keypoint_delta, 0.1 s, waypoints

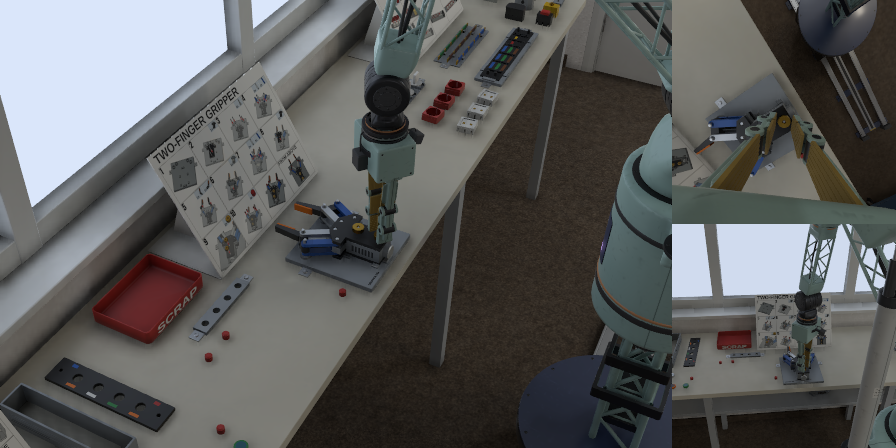R 96 1210 1417, 0 100 0, 37 0 -93, 31. Base. Camera 2105, 0 65 76, 100 0 0

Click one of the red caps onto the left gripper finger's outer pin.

R490480490501500496499500504 B500500500
